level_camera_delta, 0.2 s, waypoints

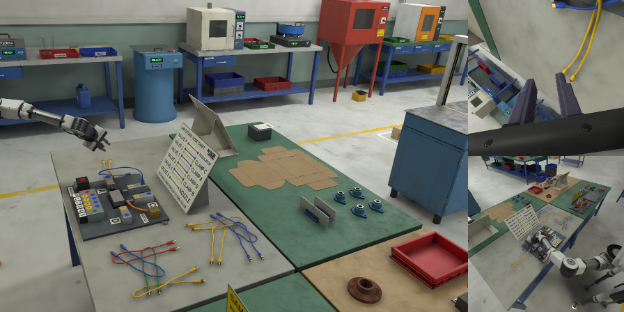R -585 827 1799, 25 70 67, -48 69 -54, 26. Base. Camera 1003, 2 43 90, 100 -5 0

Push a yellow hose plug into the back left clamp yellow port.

R489504519507504516500 B500500500
